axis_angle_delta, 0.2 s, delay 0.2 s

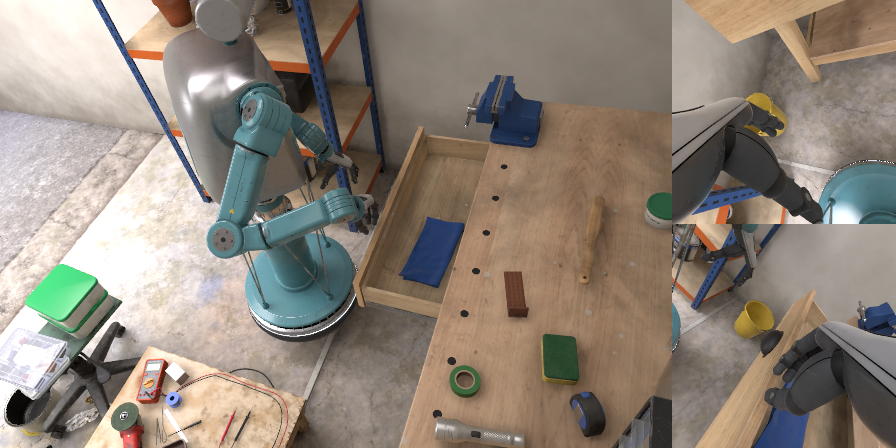R 210 -393 868, 8 -8 -99, 72 70 0, 19, tips 15 30 124, 21 64 125, 4 64 125. L 244 -47 708, -28 0 -96, -96 0 28, 96, tips 15 12 123, 21 -106 124, 4 -106 125. Camera -52 -1260 1960, 13 64 -76, 90 -39 -17

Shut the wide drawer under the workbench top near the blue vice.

right position: -1.3 2.2 -6.7; rotation: -0.69 -0.72 0.03 6.6; gripper: 1.9; thumb: 0.0 0.0 0.0; index: 0.0 0.0 0.0; middle: 0.0 -0.1 0.0
left position: 0.0 0.0 0.0
